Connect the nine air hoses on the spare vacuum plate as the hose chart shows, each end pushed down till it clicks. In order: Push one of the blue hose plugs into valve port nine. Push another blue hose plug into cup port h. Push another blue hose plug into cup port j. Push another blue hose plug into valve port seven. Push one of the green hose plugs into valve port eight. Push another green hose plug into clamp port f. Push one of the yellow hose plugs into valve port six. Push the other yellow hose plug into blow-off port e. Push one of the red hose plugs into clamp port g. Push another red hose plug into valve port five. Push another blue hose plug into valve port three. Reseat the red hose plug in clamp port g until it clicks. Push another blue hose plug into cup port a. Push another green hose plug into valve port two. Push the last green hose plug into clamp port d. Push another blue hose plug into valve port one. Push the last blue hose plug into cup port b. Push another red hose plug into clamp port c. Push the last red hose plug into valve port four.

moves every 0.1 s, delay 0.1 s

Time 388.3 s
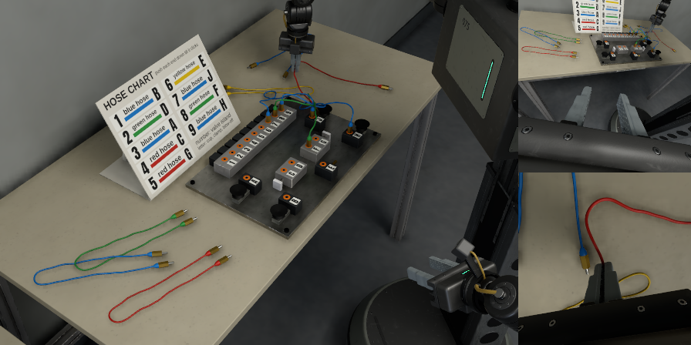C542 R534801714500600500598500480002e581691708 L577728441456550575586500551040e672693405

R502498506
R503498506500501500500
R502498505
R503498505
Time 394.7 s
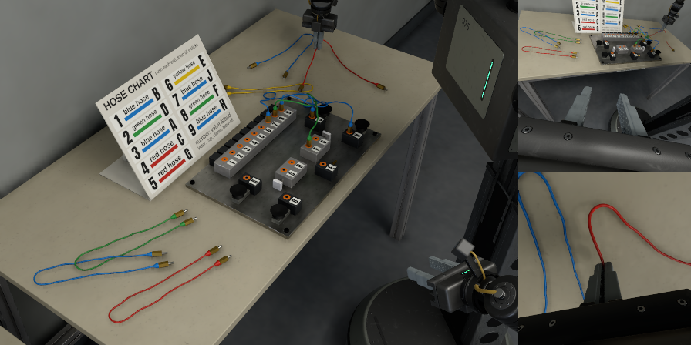C542 R555799747500600500593500464002e593691713 L577728441456550575586500551040e672693405

R504502505
R504502505
R504502505
R504502505500501500500
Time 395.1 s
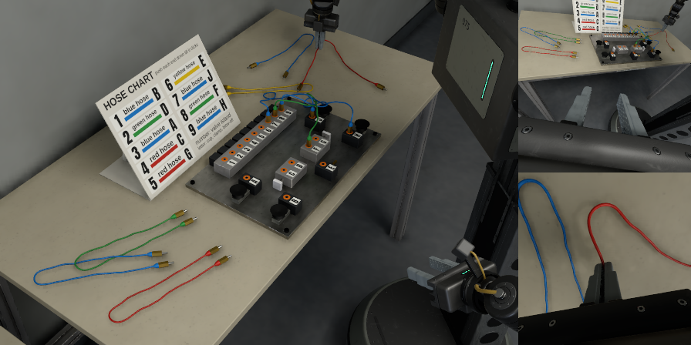C542 R557800749500600500593500463002e594691713 L577728441456550575586500551040e672693405

R504502505
R503501505
R504501504
R504502504500501500500
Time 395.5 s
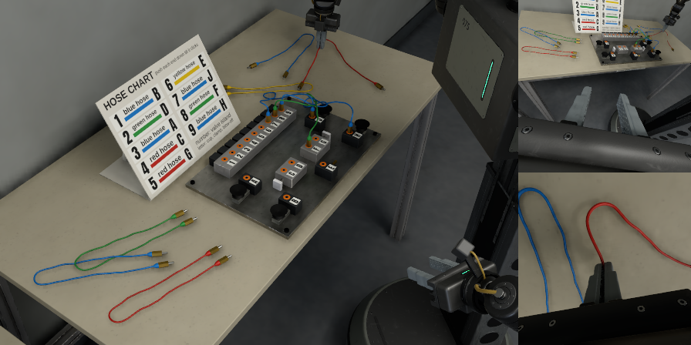C542 R558800751500600500593500463002e594692713 L577728441456550575586500551040e672693405

R504502505
R503502505
R504501505
R504502505500501500500
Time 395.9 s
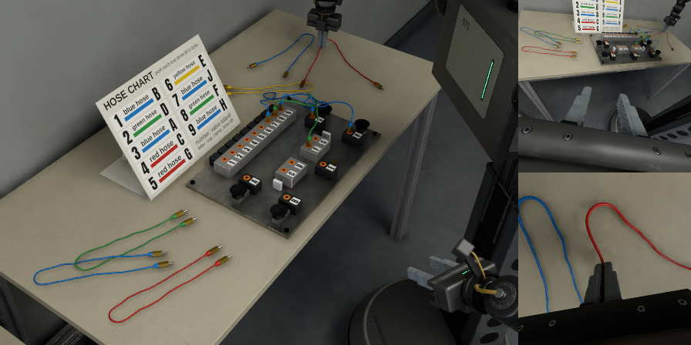C542 R560801753500600500592500462002e593693713 L577728441456550575586500551040e672693405

R504501505
R503502504
R504502505500501500500
R504502505
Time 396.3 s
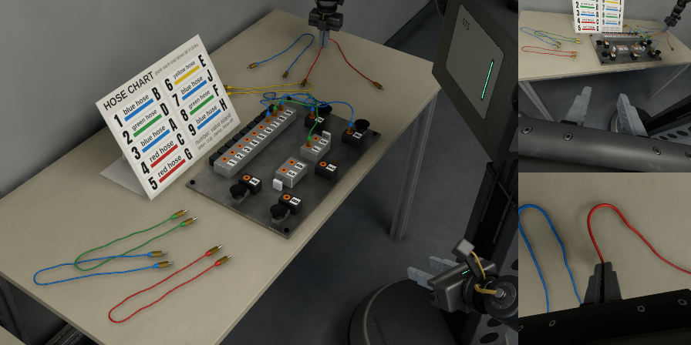C542 R561802754500600500592500461002e593693713 L577728441456550575586500551040e672693405

R504502505
R503502504
R503501503
hold
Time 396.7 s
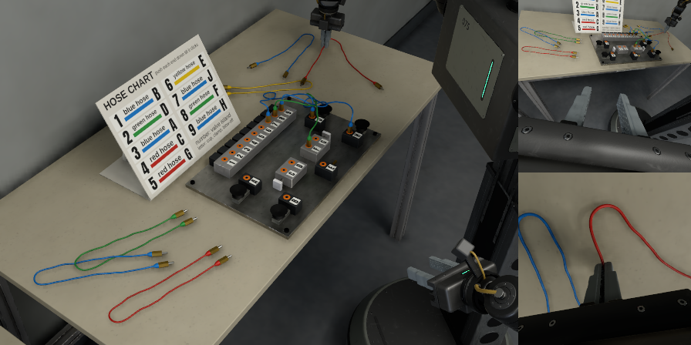C542 R563803756500600500592500460002e593694713 L577728441456550575586500551040e672693405

hold
hold
hold
hold
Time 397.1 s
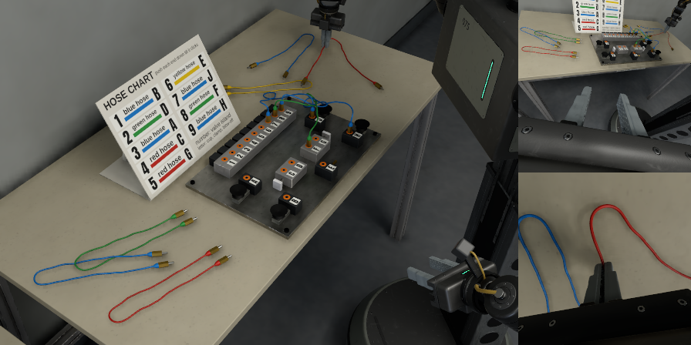C542 R563803756500600500592500460002e593694713 L577728441456550575586500551040e672693405

R502500503
R505500508
R509499515
R512499520
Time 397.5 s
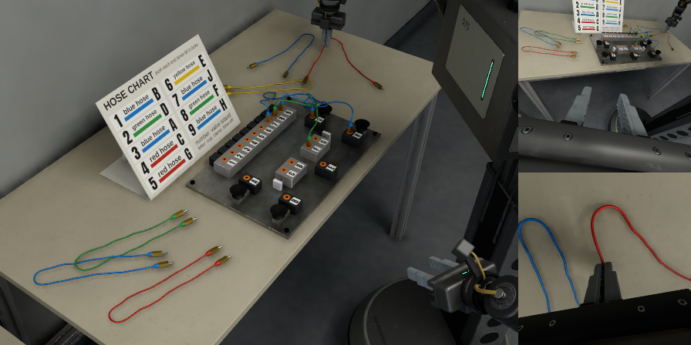C542 R564803758500600500592500460002e593695713 L577728441456550575586500551040e672693405

R514501522500501500500
R514503522
R512507519
R509512515
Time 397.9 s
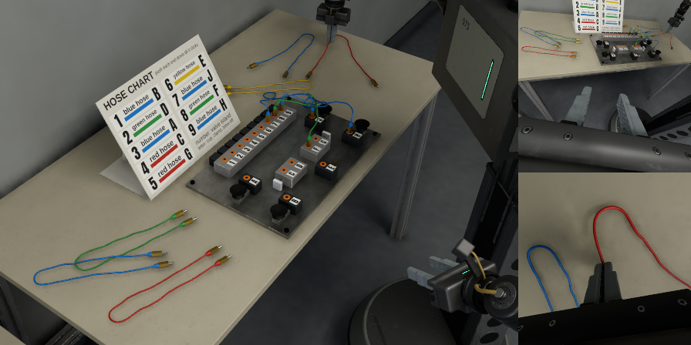C542 R569803767500600500591500459002e593700712 L577728441456550575586500551040e672693405

R507513511
R504511506500500500532
R502506503
hold
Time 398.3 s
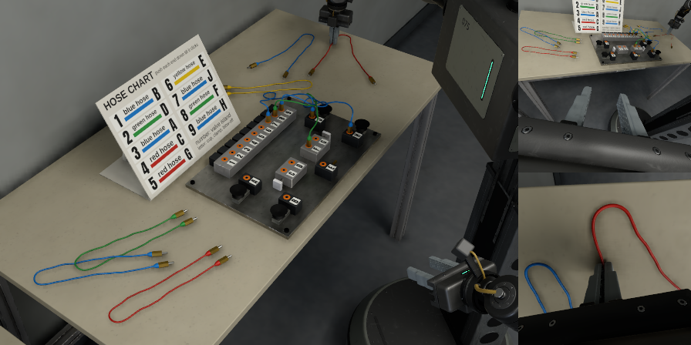C542 R572808770500600500591500459004e593710709 L577728441456550575586500551040e672693405

hold
hold
hold
R500499500
R500493500
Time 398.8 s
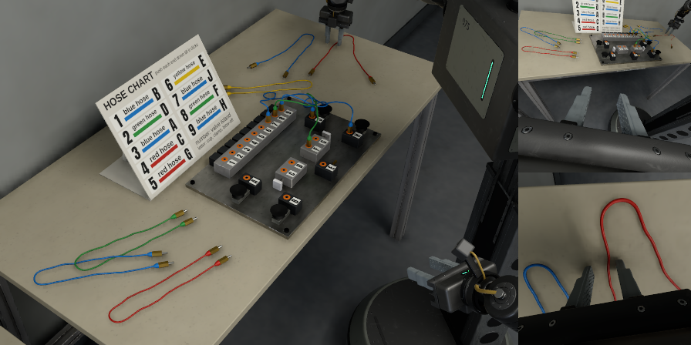C542 R572808770500600500591500459034e593711709 L577728441456550575586500551040e672693405

R499484499
R498471497
R497465493
R498468491
